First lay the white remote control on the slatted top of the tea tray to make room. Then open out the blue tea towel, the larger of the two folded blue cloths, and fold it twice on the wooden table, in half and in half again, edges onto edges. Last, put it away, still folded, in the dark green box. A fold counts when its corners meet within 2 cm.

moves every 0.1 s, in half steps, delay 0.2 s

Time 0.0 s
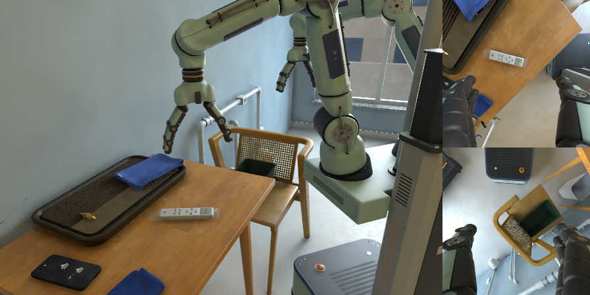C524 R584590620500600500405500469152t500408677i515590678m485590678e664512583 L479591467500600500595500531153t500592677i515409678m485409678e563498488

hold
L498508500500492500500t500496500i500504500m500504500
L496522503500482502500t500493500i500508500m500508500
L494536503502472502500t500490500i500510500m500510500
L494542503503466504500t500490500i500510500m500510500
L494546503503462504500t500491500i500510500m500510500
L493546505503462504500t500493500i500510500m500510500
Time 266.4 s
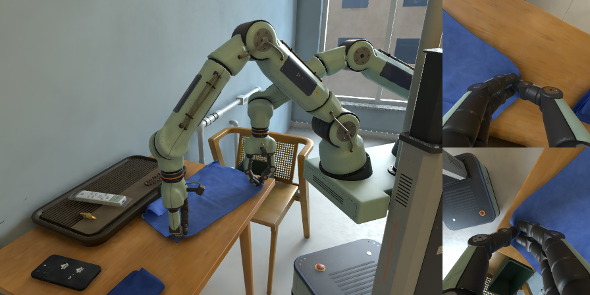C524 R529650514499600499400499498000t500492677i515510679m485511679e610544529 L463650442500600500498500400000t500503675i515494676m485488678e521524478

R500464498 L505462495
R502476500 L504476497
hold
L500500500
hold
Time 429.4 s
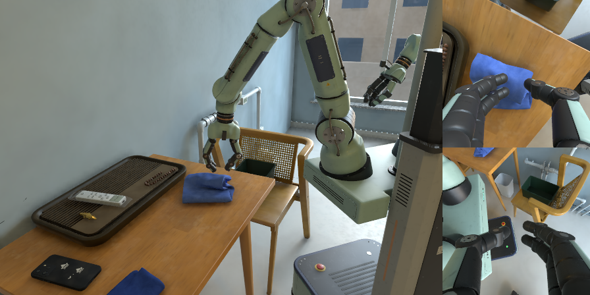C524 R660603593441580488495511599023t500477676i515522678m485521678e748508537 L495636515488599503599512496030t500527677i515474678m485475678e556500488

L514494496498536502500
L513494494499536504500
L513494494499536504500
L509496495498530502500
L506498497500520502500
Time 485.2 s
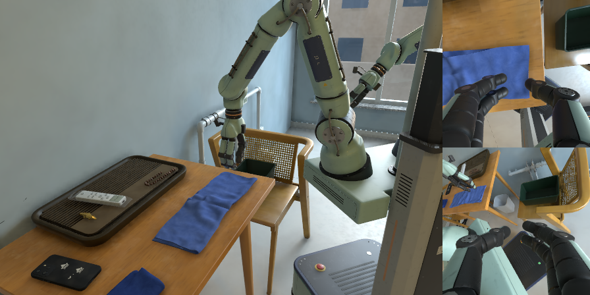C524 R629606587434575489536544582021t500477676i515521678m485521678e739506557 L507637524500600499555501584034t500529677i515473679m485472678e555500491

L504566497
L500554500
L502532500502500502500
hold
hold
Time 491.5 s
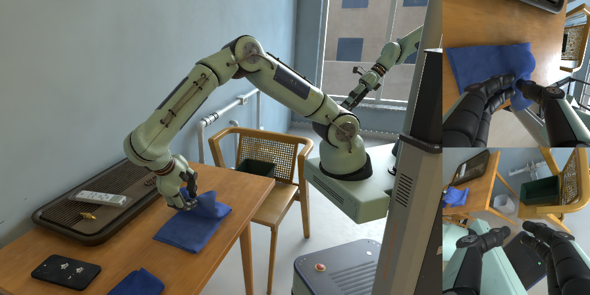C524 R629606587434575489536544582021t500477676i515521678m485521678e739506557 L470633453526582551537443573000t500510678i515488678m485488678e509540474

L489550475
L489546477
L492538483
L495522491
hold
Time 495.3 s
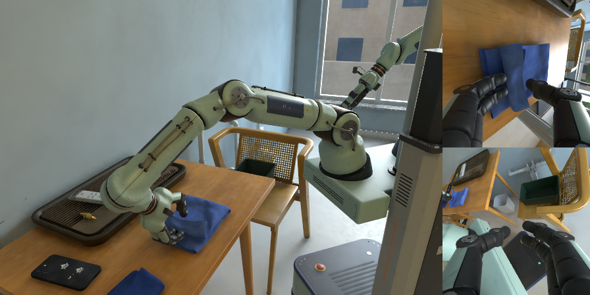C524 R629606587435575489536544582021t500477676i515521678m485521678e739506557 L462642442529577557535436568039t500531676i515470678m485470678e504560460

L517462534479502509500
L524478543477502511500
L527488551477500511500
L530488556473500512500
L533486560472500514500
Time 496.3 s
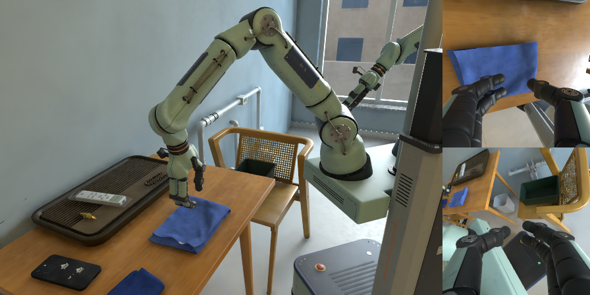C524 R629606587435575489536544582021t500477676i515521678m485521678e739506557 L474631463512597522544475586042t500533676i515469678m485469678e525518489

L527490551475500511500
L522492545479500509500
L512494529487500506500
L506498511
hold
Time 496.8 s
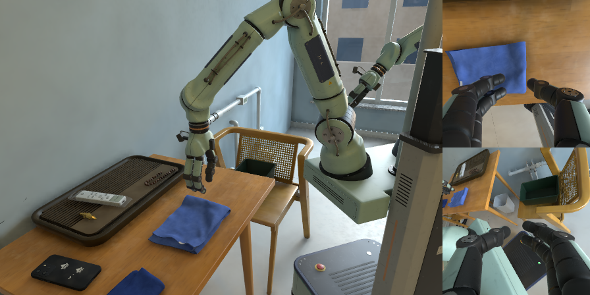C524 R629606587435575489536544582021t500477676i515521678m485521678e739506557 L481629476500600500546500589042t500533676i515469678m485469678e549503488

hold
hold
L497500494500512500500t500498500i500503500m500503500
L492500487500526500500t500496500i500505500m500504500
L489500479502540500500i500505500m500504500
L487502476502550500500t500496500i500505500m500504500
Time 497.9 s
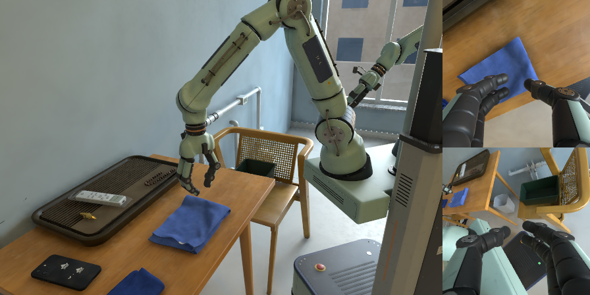C524 R629606587434575489536544582021t500477676i515521678m485521678e739506557 L478630470501600500581499558028t500526676i515476678m485475678e544505489

L484502470500560502500t500497499i500502499m500502499
L484502472500560502500t500501501i500498500m500500501
L486502472500560500500t500499500i500501500m500501500
L486504472500560500500t500496499i500503499m500503499
L486506472500560500500t500500501i500499500m500500501
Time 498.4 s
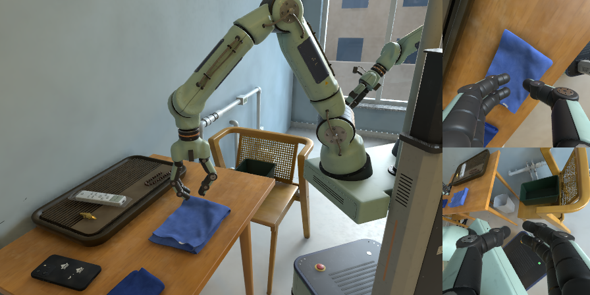C524 R629606587434575489536544582021t500477676i515521678m485521678e739506557 L473630462500600500600500508024t500524676i515479677m485477677e539508490

L484508472500560502500t500501501m500499501
L486508474502560502500i500497501
L487510476504560501500
L489510475504560501500
L489512475505560503500
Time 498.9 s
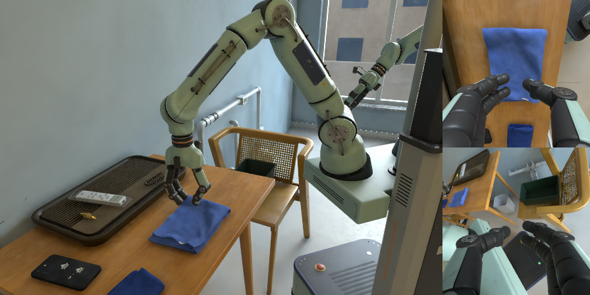C524 R629606587434575489536544582021t500477676i515521678m485521678e739506557 L469632454500600501587501451025t500524677i515477678m485477678e532512489

L489510475506558503500
L489512477506558503500
L487514478506560503500
L489516477506560503500
L489514475506560503500
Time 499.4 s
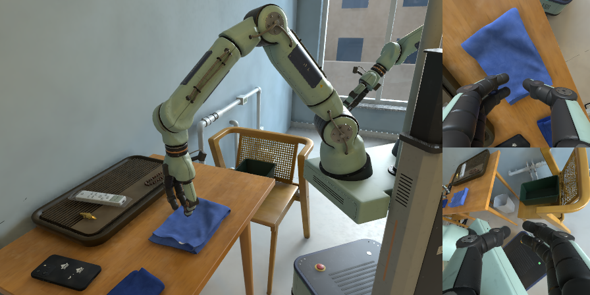C524 R629606587434575489536544582021t500477676i515521678m485521678e739506557 L467635449500600506555505416025t500524677i515477678m485477678e528516486

L489516477506560503500
L487516478506560503500
L489516477506560503500
L489514477506558503500
L491512481506548501500
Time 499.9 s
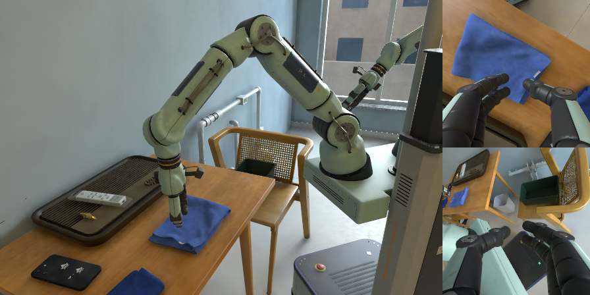C524 R629606587434575489536544582021t500477676i515521678m485521678e739506557 L463639443503599512498512401025t500524677i515477678m485477678e521524479

L492512487504540501500e490518475
L492510489502534502500e503512465
L495508491502526502500e510506458
L497504492502518502500e513504462
Le509500477
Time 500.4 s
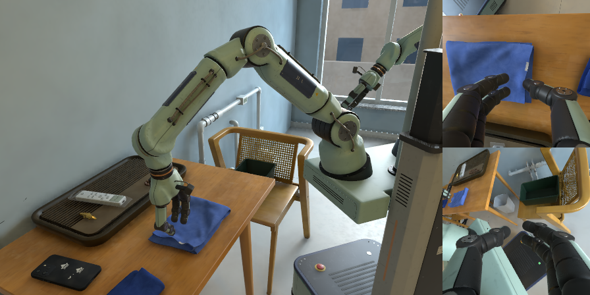C524 R629606587435575489536544582021t500477676i515521678m485521678e739506557 L461642439507599514462515409025t500524677i515477678m485477678e519528473

hold
L500498500
hold
L500500500
L498510502
L495524505
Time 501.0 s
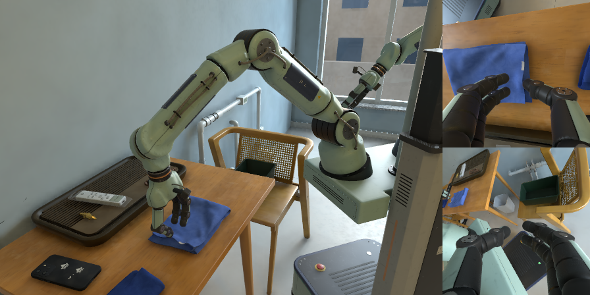C524 R629606587435575489536544582021t500477676i515521678m485521678e739506557 L461643438507599514455516412025t500524677i515477678m485477678e521529468

L493532507
L493532507
L497520505
hold
L500502498
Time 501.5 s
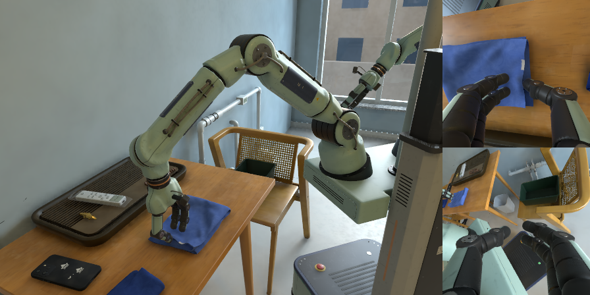C524 R629606587434575489536544582021t500477676i515521678m485521678e739506557 L459649439508599514455516412025t500524677i515477678m485477678e518532467

hold
L500500500
L500500500
L500504500
L500510500
L500512500
L500512500
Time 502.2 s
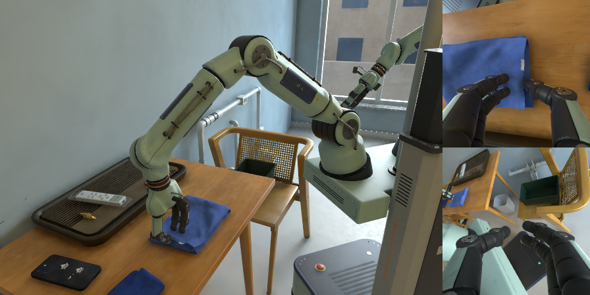C524 R629606587434575489536544582021t500477676i515521678m485521678e739506557 L459650439507599514455516412025t500524677i515477678m485477678e518532467

L500512500
L500512500
L500500500
L500498502t500502501
hold
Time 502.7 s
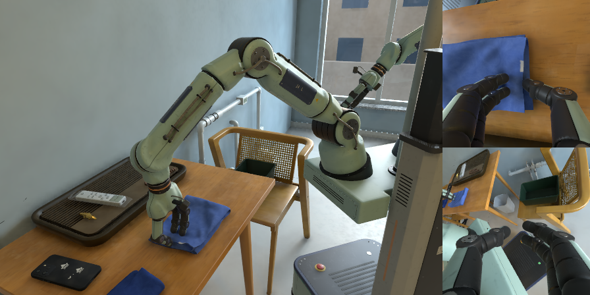C524 R629606587434575489536544582021t500477676i515521678m485521678e739506557 L459652439507599514455516412024t500523676i515477678m485476678e517533467

hold
Lt500502500
hold
Lt500498500i500502500m500503500
Lt500496500i500505500m500505500
L502502500t500496500m500505500
Lt500495500i500505500m500506500
L500502500t500496500i500505500m500506500
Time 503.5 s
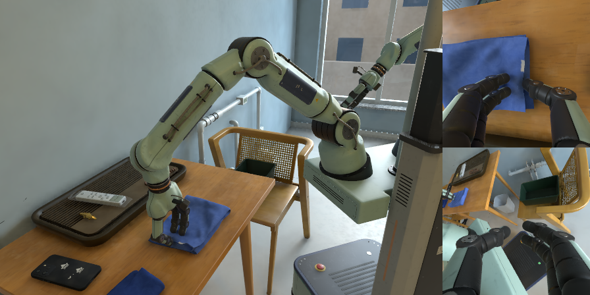C524 R629606587434575489536544582021t500477676i515521678m485521678e739506557 L459652439507599514455516412021t500522676i515479678m485479678e517533467

Lt500496500i500505500m500506500
Lt500495500i500506500m500507499
Lt500495500i500506499m500507499
L500504498t500495500i500506499m500507499
Lt500494499i500507499m500507499
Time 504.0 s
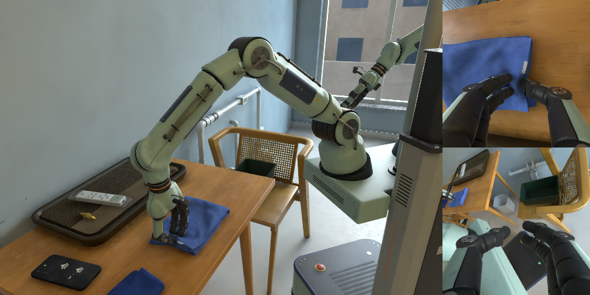C524 R629606587434575489536544582021t500477676i515521678m485521678e739506557 L459652439507599514455516412010t500516677i515484679m485485679e517533467

L500502498t500494499m500502499
Lt500499500i500506500
Lt500496498i500504498m500506498
Lt500493497i500506497m500509497
Lt500490496i500508496m500510497
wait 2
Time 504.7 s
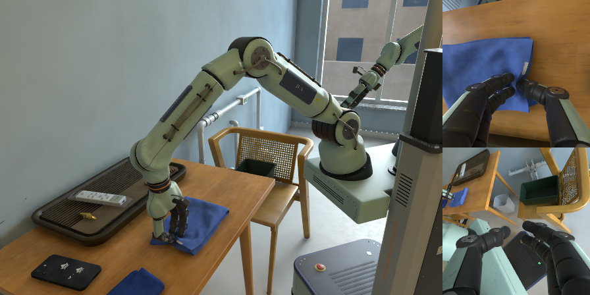C524 R629606587434575489536544582021t500477676i515521678m485521678e739506557 L459651439507599514455516412003t500513677i515488679m485488679e517533467

hold
L502478502494500503500
L505454507489500506500
L506436511485500508500m500508497
L506434513485500508500
L505438509485500506500
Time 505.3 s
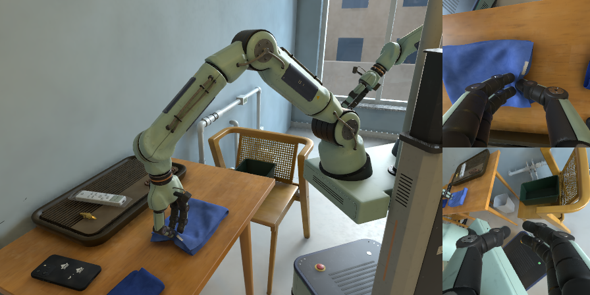C524 R629606587435575489536544582021t500477676i515521678m485521678e739506557 L460644440504600508455509411001t500512677i515488678m485489679e522526471

L505448509488500504500
L503468506492500503500
hold
L500500500
hold
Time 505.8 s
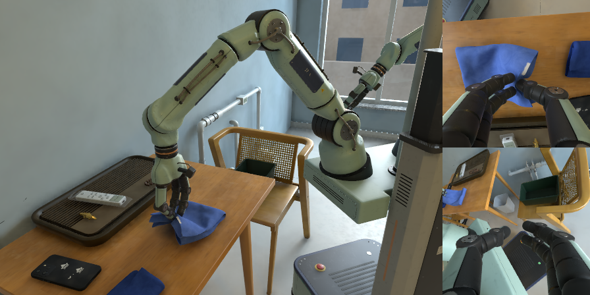C524 R629606587435575489536544582021t500477676i515521678m485521678e739506557 L461633442499600499454499411001t500512677i515489678m485489679e529518477

hold
Lt500494498i500505498m500506498
Lt500495498i500504498m500505498
Lt500496499i500503499m500504499
Lt500497499
Li500502499m500503499
hold
Lt500497499
hold
Lt500498499
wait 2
Li500502500
Rt500498500i500502500m500502500 L500496502t500497499
R494500499 L505476509500494500500t500494498i500504499m500505498
R487502496t500498500 L511452521500486500500i500505498
R481502495 L514430530500480500500
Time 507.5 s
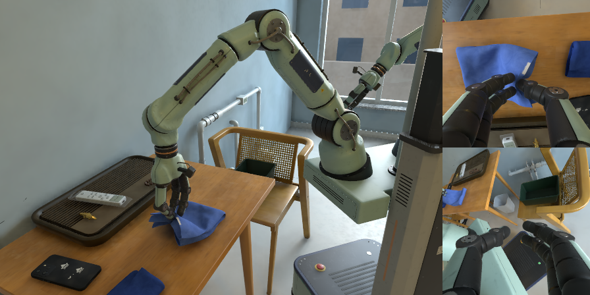C524 R629606587435575489536544582024t500476676i515522678m485522678e739506557 L461632443500600500456500410002t500513677i515489678m485489679e529517478

R479502493 L517420536502476500500m500506497
R479502493 L517416538502474498500t500494498
R479504491 L519418538502474498500m500506498
R481506491496500501500 L515436532500466498500
R479504493494500503500e408466460 L511456523500454498500
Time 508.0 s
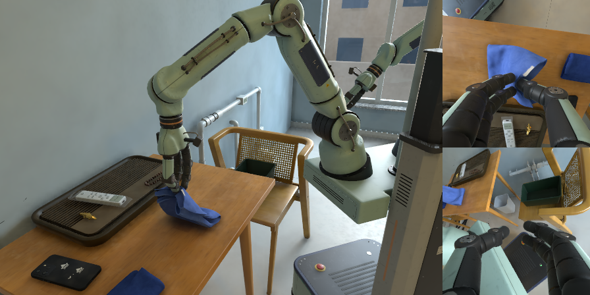C524 R624607585435575489536544582025t500475676i515523678m485523678e732503557 L465614451500600500473500404000t500512677i515490678m485490678e538509483

R475502497493500507500e400468461 L506472517502446498500
R473506498491502507500e408478476 L506476513502440500500
R475506497489502508500e424488492 L508476515500438500500
R475506495491500507500 L508476515500438500500
R475506495491500507500 L508478515502438498500
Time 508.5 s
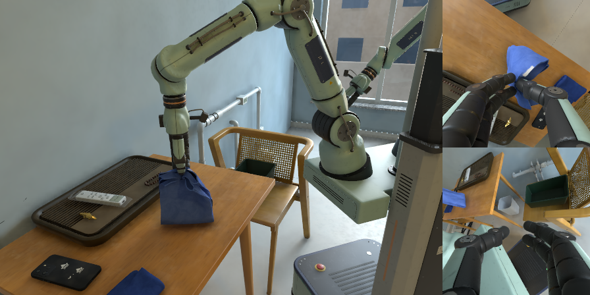C524 R618608583432572485535550579026t500475676i515523678m485523678e711496549 L467604456500600500518500402000t500511677i515490678m485490679e545505486

R475508495491502507500 L508478513502438498500
R475506495489502508500 L506476515500438500500
R477506495489500508500 L506476515500440500500i500504499
R477506495491500507500 L508480517500440498500
R475506493491502507500 L508484515500438498500
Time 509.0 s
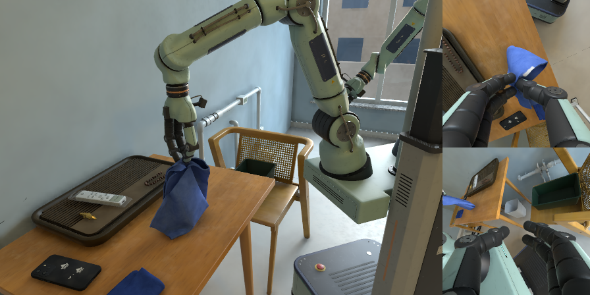C524 R610610582427565478532560573026t500475676i515523678m485523678e693495552 L469597460500600500571500430000t500511677i515491678m485490679e550502488

R473508492489500506500 L508488515500438500500t500495498m500506498
R469508492487498506500 L508494513500438500500
R465508493485498506500 L506498511500438500500
R464508491485498506500 L503498508500438500500
R464510489487496506500 L505498507500438500500
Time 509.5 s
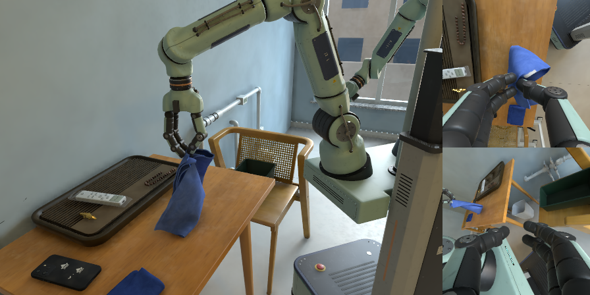C524 R603611580425560472529568568026t500475676i515523678m485523678e683497555 L471595463500600500596500473000t500511677i515492678m485491679e553501488

R464508491486496504500 L505500509500438500500
R464508491484498504500 L506500511500438500500
R466508491485498506500e450520521 L505500509500438500500t500495498
R466510489487498506500 L505502509500438500500
R464510487486496504500 L505504509500438500500
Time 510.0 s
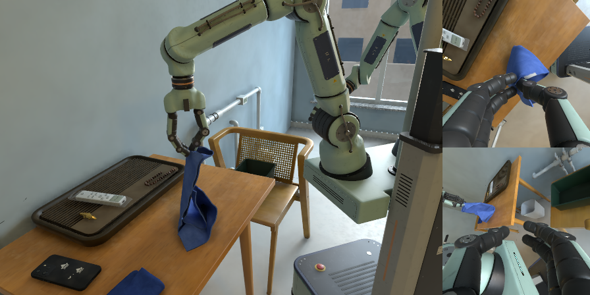C524 R594613577423552463524577558026t500475676i515523678m485523678e670501562 L472595466500600500596500528000t500511677i515492678m485491679e554501489

R464508487484496504500 L505504509500438500500
R466508489485498506500 L506502511502440500500
R460510485483496506500 L511512525507450495500t500495498
R451514481480492505500 L520524540514464488500
R440518476478490503500 L528538555522476483500
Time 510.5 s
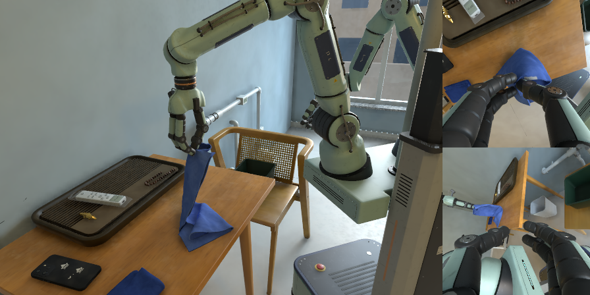C524 R584616574422543454519585549026t500475676i515523678m485523678e659507567 L474596469500600501568499574000t500510677i515492678m485491679e556500489

R436518473476490503500 L533546562528482482500
R435520471474490504500e435554525 L535550566532484481500
R437520470474490504500 L534548568534486481500
R441520470478490503500 L534546568532488481500
R447516469480492503500 L533538566528490484500
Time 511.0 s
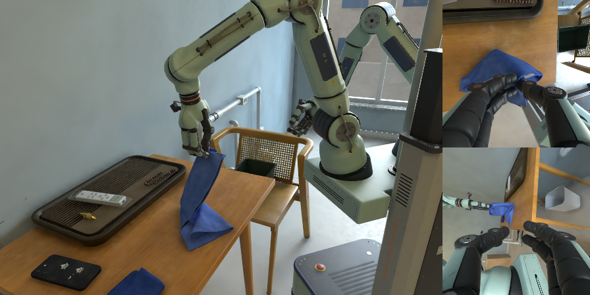C524 R569620567426530439513594531026t500475676i515523678m485523678e644518575 L482606484513596524549473583000t500510677i515492678m485491679e552502488

R456512472486494502500 L533532562522494487500
R462512477490496501500 L530526558521498489500
R466510476494498501500 L530524558519500491500
R468510476494498501500 L530522558517500492500
R468508474494496501500e472522486 L530520558517500492500
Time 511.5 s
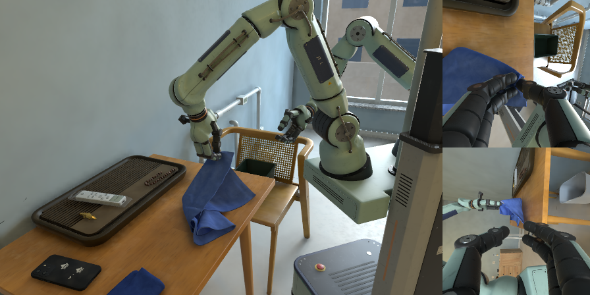C524 R556624560430520431510598519026t500475676i515523678m485523678e633529578 L491615501523586545540450577000t500511677i515492678m485492678e546505487

R468510476494498499500 L530520558517500492500
R468510474494498499500 L531520560519500491500
R470510474494496501500 L530518558517500492500
R473508478494496501500 L527518553515500492500
R475508481494498501500 L524514545513500492500
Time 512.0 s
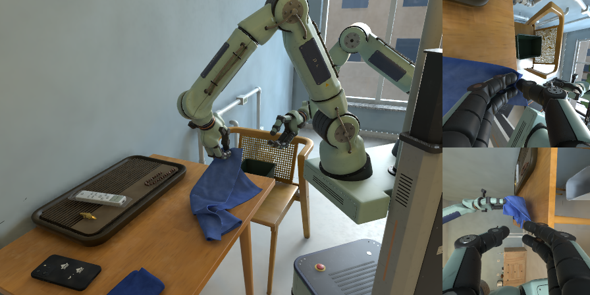C524 R547626552433516428509599513026t500475676i515523678m485523678e625536575 L499621519530576558535434567000t500511677i515492678m485492678e542507488

R484504488 L516508528509500495500e489506491
R495502495
hold
hold
hold
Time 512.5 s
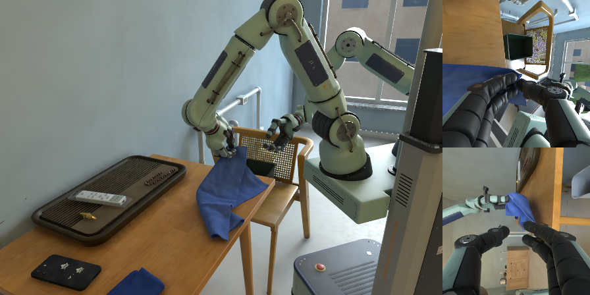C524 R544627549434514426509599511026t500475676i515523678m485523678e622539575 L503623525533571563532429563000t500511677i515492678m485492678e540508487

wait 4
L492478489494498503500t500493497i500504499m500506498
L483454476487498508500t500490495i500506497m500508496
L474430461481500511500t500488495i500508497m500510496
L469416454477500511500
L465408448475500511500t500488495
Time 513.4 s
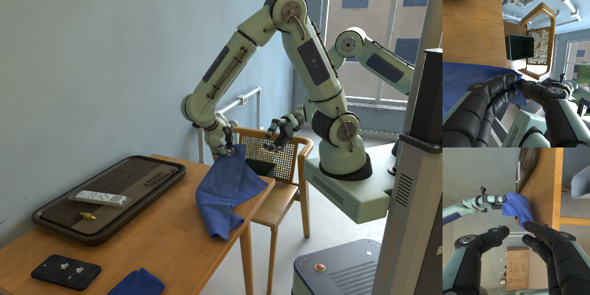C524 R544627549434514427509599511026t500475676i515523678m485523678e622539575 L500617522530575559534434567000t500510677i515493677m485492678e547504488

L465406448473500512500
L465408448473500512500
L465410448473500512500
L465410448476500513500
L466408446478500513500
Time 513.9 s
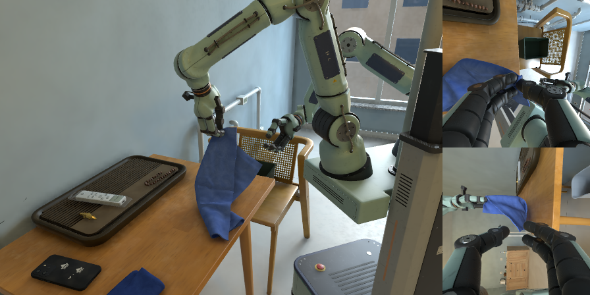C524 R544627549434514427509599511026t500475676i515523678m485523678e622539575 L491594508520589540540455580000t500510677i515492678m485492678e560499492

L466410444479500511500
L466412444481500511500
L466414444483500510500
L466412442484500512500
L466412442484500512500
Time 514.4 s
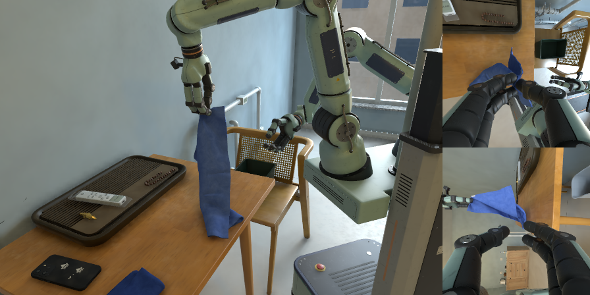C524 R544627549434514427509599511026t500475676i515523678m485523678e622539575 L483573494510597524543474586000t500510677i515492678m485492678e563498492

L466414442483500510500
L466414442483500510500
L465414440482500513500
L467414438482500513500
L469418438484500512500
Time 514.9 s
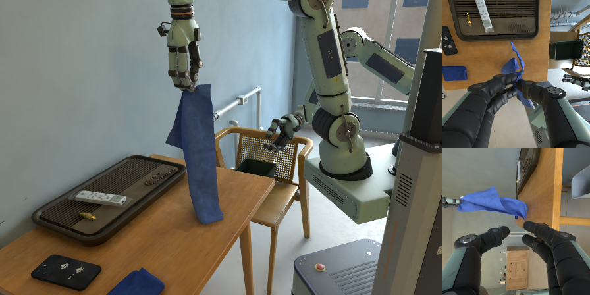C524 R544627549433514427509599511026t500475676i515523678m485523678e622539575 L474550479500600510545491589000t500510677i515492678m485492679e559499491

L471426439484500518500i500509496
L475434439483500525500
L479438438484500528500
L481442438484500528500
L482452446487500526500
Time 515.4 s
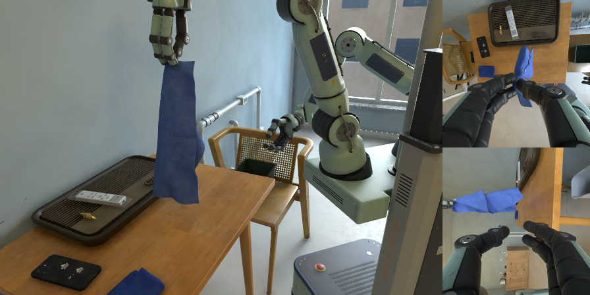C524 R544627549434514427509599511026t500475676i515523678m485523678e622539575 L465527461482598494544514589000t500509676i515492678m485492679e553501488

L488462459491500521500
L495478478494500513500
L499492492
hold
hold
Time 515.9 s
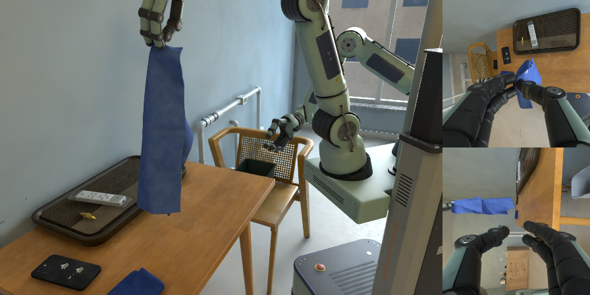C524 R544627549434514427509599511026t500475676i515523678m485523678e622539575 L462518451466593486540528587000t500509676i515492678m485492679e555500488

hold
hold
hold
hold
hold
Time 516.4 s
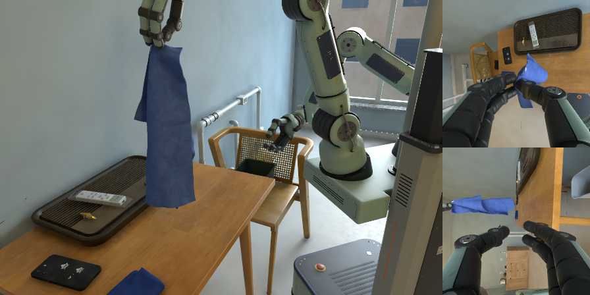C524 R544627549434514427509599511026t500475676i515523678m485523678e622539575 L461518451465593486540529587000t500509676i515492678m485492679e556500489

hold
hold
hold
hold
hold
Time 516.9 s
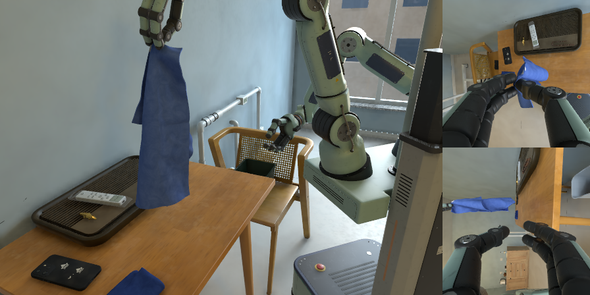C524 R544627549434514427509599511026t500475676i515523678m485523678e622539575 L461518451465593486540529587000t500509676i515492678m485492679e556500489

hold
hold
hold
hold
hold
